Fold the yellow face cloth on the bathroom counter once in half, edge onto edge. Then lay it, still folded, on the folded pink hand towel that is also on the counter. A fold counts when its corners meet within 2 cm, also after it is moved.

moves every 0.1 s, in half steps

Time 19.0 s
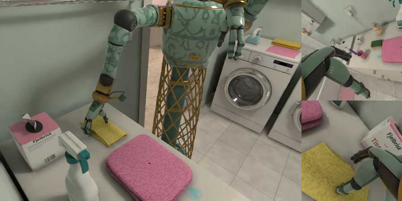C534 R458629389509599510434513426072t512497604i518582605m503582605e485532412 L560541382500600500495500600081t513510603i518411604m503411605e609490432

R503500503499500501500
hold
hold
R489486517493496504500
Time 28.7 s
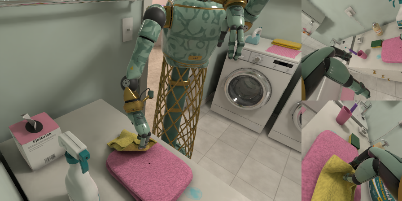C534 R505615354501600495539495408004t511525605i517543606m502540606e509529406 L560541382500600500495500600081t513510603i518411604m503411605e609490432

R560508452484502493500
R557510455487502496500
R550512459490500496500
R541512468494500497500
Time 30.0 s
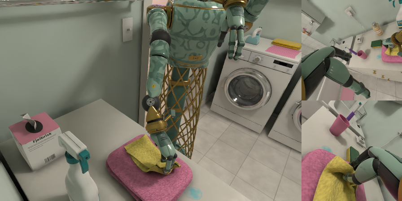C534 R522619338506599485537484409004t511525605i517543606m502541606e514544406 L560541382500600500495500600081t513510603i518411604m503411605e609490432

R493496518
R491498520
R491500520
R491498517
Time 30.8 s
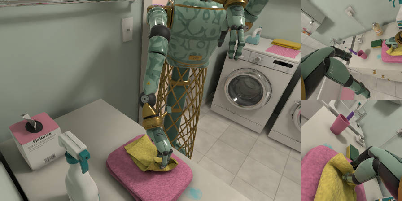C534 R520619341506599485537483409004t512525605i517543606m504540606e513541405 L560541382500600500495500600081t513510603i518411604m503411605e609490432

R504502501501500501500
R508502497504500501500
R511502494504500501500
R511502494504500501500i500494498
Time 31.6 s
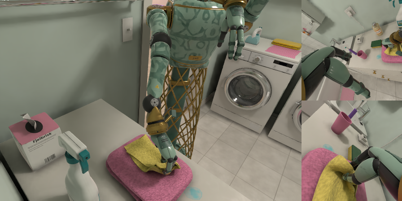C534 R522620337504599490538490408004t512524605i518542606m504540607e515547406 L560541382500600500495500600081t513510603i518411604m503411605e609490432

R503496508499500501500
hold
hold
R501498510
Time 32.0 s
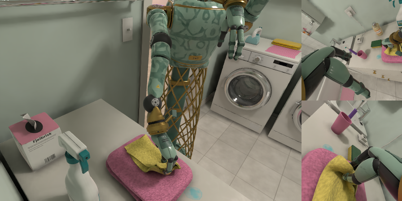C534 R523620337504599490538489408004t512524605i518542606m504540607e515547406 L560541382500600500495500600081t513510603i518411604m503411605e609490432

hold
Rt501508498i500498499m499499498
Rt501495500i500513502m499515501
R503496508t501481500i500531502m499534501
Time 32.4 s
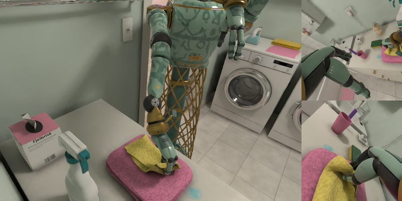C534 R523620337504599490538489408007t512524605i518543606m503543606e515547406 L560541382500600500495500600081t513510603i518411604m503411605e609490432

Rt501476499i500533500m501532499
Rt500480499i500528498m501522498
Rm501512497
Rm500506499
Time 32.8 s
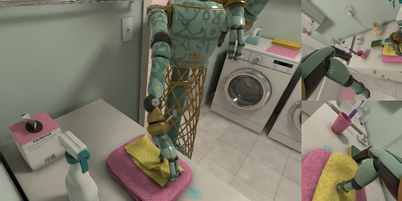C534 R523620337504599490538489408062t513501604i518576606m504575606e515547406 L560541382500600500495500600081t513510603i518411604m503411605e609490432

hold
hold
hold
hold
R501496507
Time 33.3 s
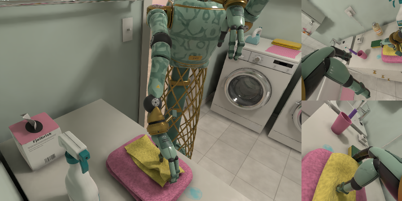C534 R523620337504599490538489408066t513500604i518579606m503578605e515547406 L560541382500600500495500600081t513510603i518411604m503411605e609490432

hold
hold
hold
R503496508
R501494507
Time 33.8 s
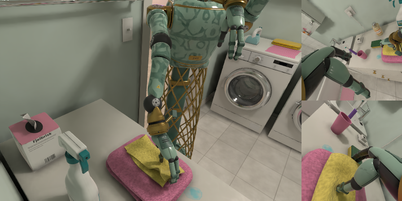C534 R523620336504599490538489408066t513500604i518579606m503578605e515547406 L560541382500600500495500600081t513510603i518411604m503411605e609490432

R501492507
R503492508
R503492508
R501488510
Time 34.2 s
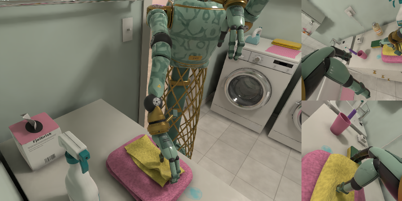C534 R523619336504599490538489408066t513500604i518579606m503578605e515547406 L560541382500600500495500600081t513510603i518411604m503411605e609490432

R501482510
R499474510
R497462514500502500500
R484450527500504500500
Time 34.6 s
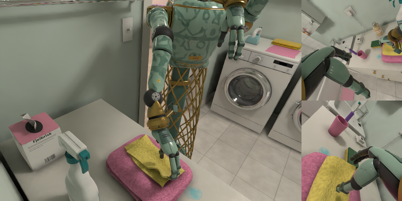C534 R522613336504599490537489408066t513500604i518579606m503578605e516539406 L560541382500600500495500600081t513510603i518411604m503411605e609490432

R469442545500508500500
R457446562500512500500
R446458573503514500500
R439470580503514500500
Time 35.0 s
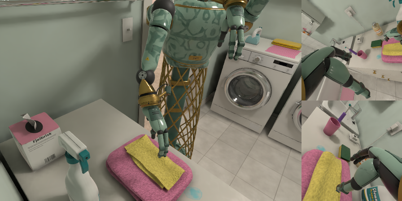C534 R513602347503599490529489405066t513500604i518579606m503578605e514520408 L560541382500600500495500600081t513510603i518411604m503411605e609490432

R438478582503516500500
R438486579503518500500
R436492578503518500500e486480508
R438494576501516501500
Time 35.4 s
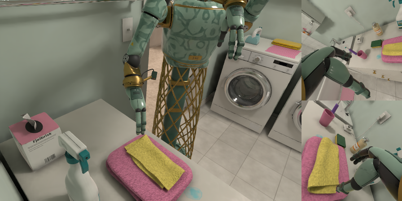C534 R498598364502600490517490402066t513500604i518579606m503578605e511511411 L560541382500600500495500600081t513510603i518411604m503411605e609490432

R439496575501516501500
R446498565503514500500
R457498551503510500500
R474500534500506500500
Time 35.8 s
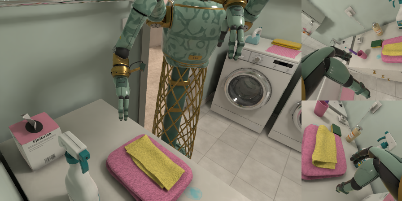C534 R486597378501600491507491401066t513500604i518579606m503578605e505508413 L560541382500600500495500600081t513510603i518411604m503411605e609490432

R493500516500504500500
hold
hold
hold
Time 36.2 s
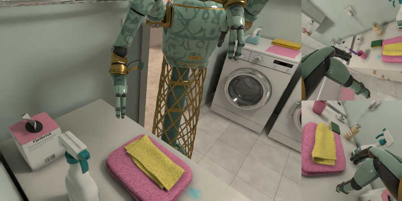C534 R484597379501600491505491401066t513500604i518579606m503578605e504508413 L560541382500600500495500600081t513510603i518411604m503411605e609490432

R521508499503500500500
R545518494506500500500
R566530493507500501500
R579538492507500501500
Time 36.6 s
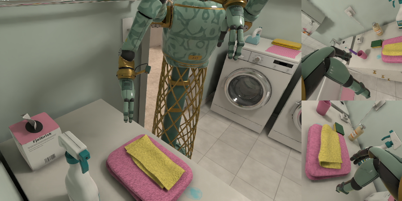C534 R493601378500600495505495400066t513500604i518579606m503578605e511510411 L560541382500600500495500600081t513510603i518411604m503411605e609490432

R578544490508500500500
R566548493
R545546497503498500500
R527542501
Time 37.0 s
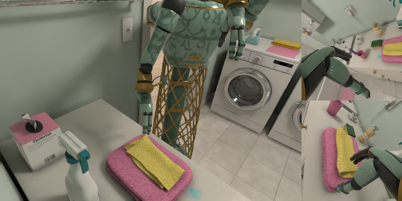C534 R507612376500600499505499400066t513500604i518579606m503578605e522519409 L560541382500600500495500600081t513510603i518411604m503411605e609490432

R511534503501500499500e513534493
R503526506
R499520510
R497516511
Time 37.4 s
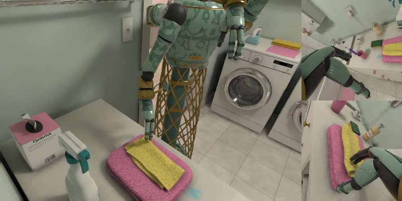C534 R508618377501600500505500400066t513500604i518579606m503578605e523525408 L560541382500600500495500600081t513510603i518411604m503411605e609490432

R497514514
R497512517
R496510521
R494508523
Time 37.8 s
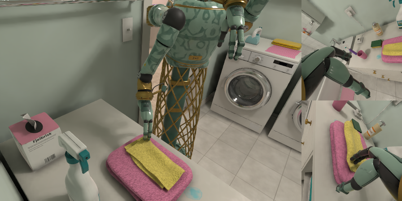C534 R507621380500600500505500400066t513500604i518579606m503578605e523528407 L560541382500600500495500600081t513510603i518411604m503411605e609490432

R493506518
R493504516
hold
hold
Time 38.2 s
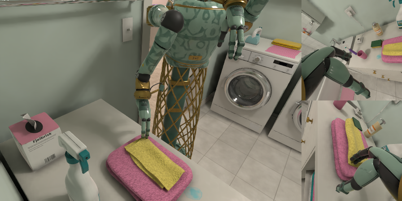C534 R505622383501600500505500400067t513500604i518579606m503579605e522529407 L560541382500600500495500600081t513510603i518411604m503411605e609490432

hold
R503502503
R501504504
R500504506
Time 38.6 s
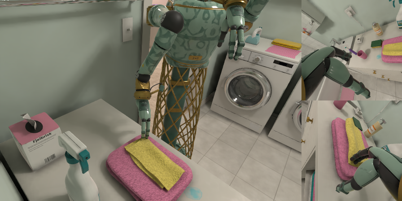C534 R505623383500600500505500400067t513500604i518579606m503579605e522530406 L560541382500600500495500600081t513510603i518411604m503411605e609490432

R496502507
R494500508
R493500510
R493502510i499499500
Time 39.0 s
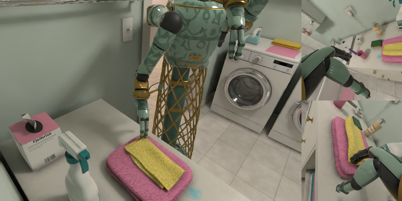C534 R504623384500600500505500400067t513500604i518579606m504579605e521530406 L560541382500600500495500600081t513510603i518411604m503411605e609490432

R494502508m500499500
R497500506
hold
R501500504
Ri500498500
hold
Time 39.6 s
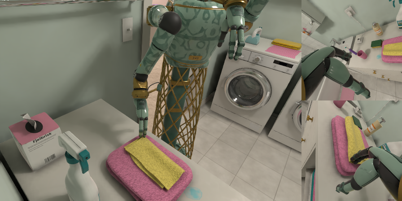C534 R503623385500600500505500400067t513500604i517579605m503578605e520530406 L560541382500600500495500600081t513510603i518411604m503411605e609490432

R499500504
R497500506
R496502507
R494502508
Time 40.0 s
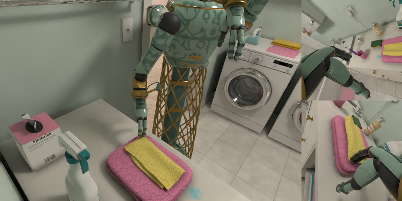C534 R502623386501600500505500400066t513500604i518579605m503578605e520531406 L560541382500600500495500600081t513510603i518411604m503411605e609490432

R493500507
R493500507
hold
hold
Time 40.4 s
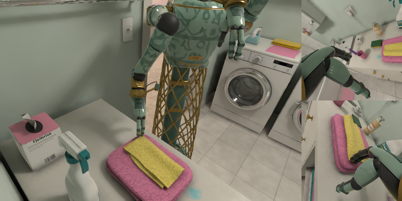C534 R501623386501600500505500400066t513500604i518579605m503578605e518531406 L560541382500600500495500600081t513510603i518411604m503411605e609490432

hold
R501496504i499498500
R500492506
R500486503
R500478503i500501500
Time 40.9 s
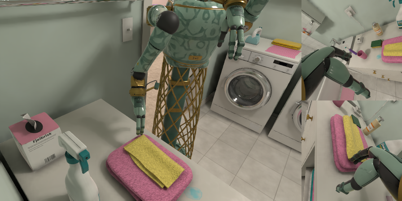C534 R501622387500600500505500400066t513500604i517577605m503578605e518529406 L560541382500600500495500600081t513510603i518411604m503411605e609490432

R497466500
R492452497497500500500
R477440491496500501500
R463432486494500500500
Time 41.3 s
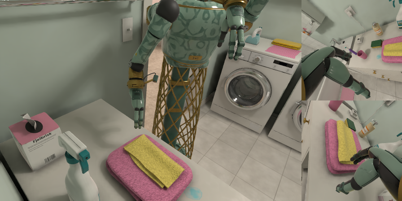C534 R498611385500600498505498400066t513500604i517578605m503578605e517520408 L560541382500600500495500600081t513510603i518411604m503411605e609490432

R452436483493500499500e467452515
R448444481492500500500
R453458481492500500500
R465472487494500500500
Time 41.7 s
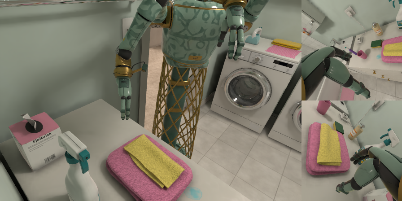C534 R487599380501600493505493400066t513500604i517578605m503578605e509511411 L560541382500600500495500600081t513510603i518411604m503411605e609490432

R483484494496500501500
R497494500
hold
hold
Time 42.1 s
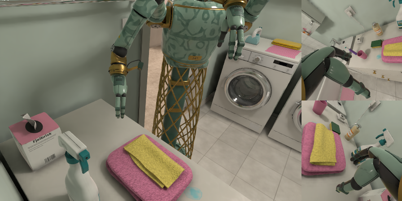C534 R484597379501600491505491401066t513500604i517578605m503578605e507510412 L560541382500600500495500600081t513510603i518411604m503411605e609490432

hold
hold
hold
hold
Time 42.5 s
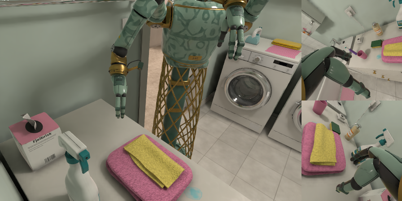C534 R484597379501600491505491401066t513500604i517578605m503578605e507510412 L560541382500600500495500600081t513510603i518411604m503411605e609490432

hold
hold
hold
hold
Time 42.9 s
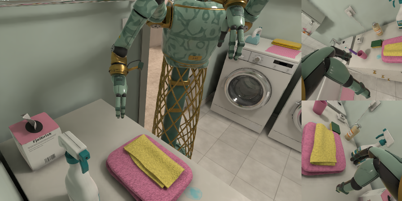C534 R484597379501600491505491401066t513500604i517578605m503578605e507510412 L560541382500600500495500600081t513510603i518411604m503411605e609490432

hold
hold
hold
hold
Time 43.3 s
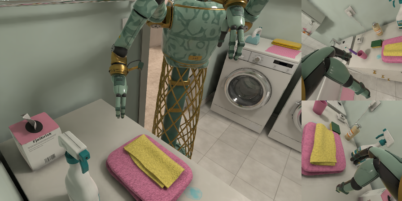C534 R484597379501600491505491401066t513500604i517578605m503578605e507510412 L560541382500600500495500600081t513510603i518411604m503411605e609490432

done
